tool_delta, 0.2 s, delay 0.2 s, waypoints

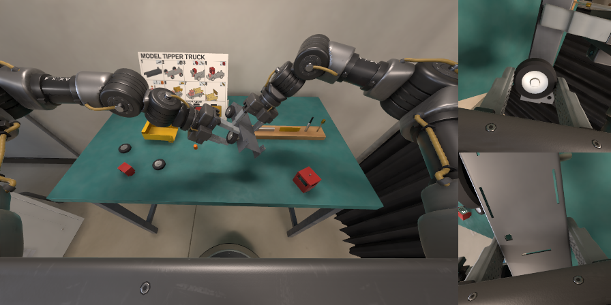R 51 388 419, -57 82 -8, 81 57 11, 70. L 3 352 343, 81 58 10, 57 -82 8, 49. Base. Head 0 52. Camera 533, 0 79 62, 100 0 0

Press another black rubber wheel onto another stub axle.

R500500499500500500490 L500499501499500500490 B500500500
